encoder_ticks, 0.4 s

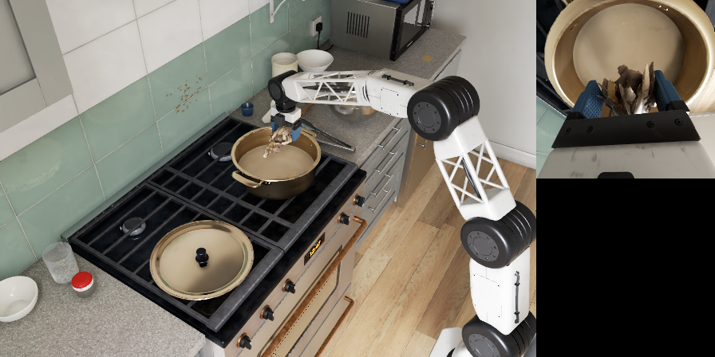R joints 17 17 16 80 0 67 75, 901 -265 201, 0 0 -100, -100 3 0, 76. Camera 65 1016 1285, 44 -62 -65, -82 -57 -2
2238,2243,2235,2954,2049,2810,2899,76

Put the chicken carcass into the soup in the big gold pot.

2223,2267,2230,3005,2053,2741,2912,67
